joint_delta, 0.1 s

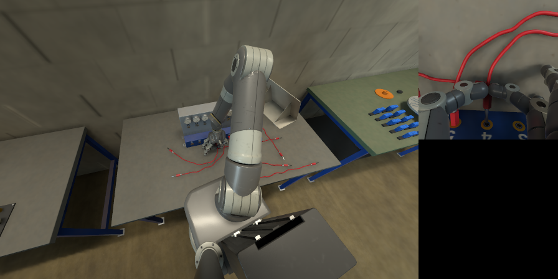R joints 31 46 16 121 -41 29 -74, 445 -129 831, -12 0 -99, 18 98 -2, 0, tips 0 -12 159, 30 94 176, 0 10 162, -30 94 176. Torso joints 841. Base. Head -24 56. Camera 5 126 1698, 50 -22 -83, -40 -91 0

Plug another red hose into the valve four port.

R500502503493496502499500t500514491i500499500m500476484r500500500 B500500500
